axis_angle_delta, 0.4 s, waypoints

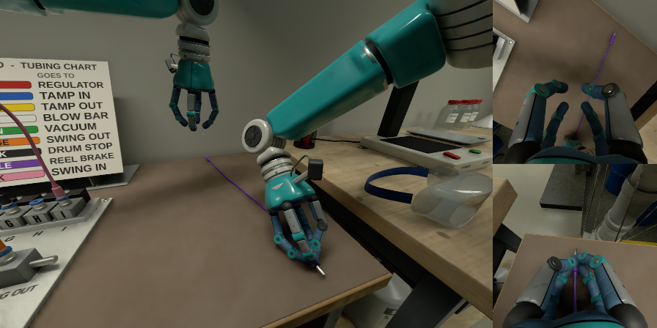R 339 -101 18, -70 -31 -64, 13 83 -54, 2, tips 0 -1 121, 7 0 123, 0 14 121, -13 0 121. L 565 122 174, 13 16 -98, 99 9 14, 32, tips 0 22 123, 23 0 123, 0 -23 123, -23 0 123. Base. Head 0 25. Camera 169 0 250, 91 0 -42, 0 -100 0

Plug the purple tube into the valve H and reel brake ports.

right position: -0.5 -0.4 1.4; rotation: 0.89 -0.42 0.17 3.3; gripper: 0.0; thumb: 0.0 0.8 -0.5; index: -1.6 0.0 -1.0; middle: 0.0 -1.2 -0.6; ring: 1.0 0.0 -0.5
left position: 0.8 -0.2 -0.9; rotation: 0.57 -0.70 -0.43 3.5; thumb: 0.0 -0.1 0.0; index: 0.0 0.0 0.0; middle: 0.0 0.0 0.0; ring: 0.0 0.0 0.0
base: 0.0 0.0 0.0
